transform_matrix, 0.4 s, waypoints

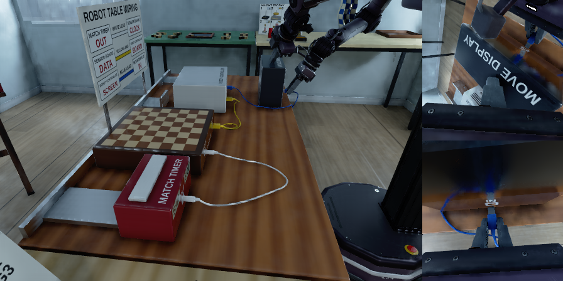R 457 -114 820, 51 0 -86, 1 -100 0, 14. L 541 -90 957, 26 -55 -79, -33 72 -61, 0. Base. Camera 630 1036 1216, 12 -86 -50, -99 -14 -1
right matrix: 0.862 0.009 0.507 0.457 0.008 -1.000 0.004 -0.114 0.507 0.000 -0.862 0.820; gripper: 0.014
left matrix: -0.908 -0.331 0.256 0.541 -0.419 0.721 -0.552 -0.090 -0.002 -0.609 -0.793 0.957; gripper: 0.000
base: 0.000 0.000 0.000

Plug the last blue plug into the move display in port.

right matrix: 0.863 0.010 0.505 0.459 0.008 -1.000 0.005 -0.116 0.505 0.000 -0.863 0.818; gripper: 0.000
left matrix: -0.908 -0.340 0.245 0.540 -0.419 0.736 -0.531 -0.087 0.000 -0.585 -0.811 0.939
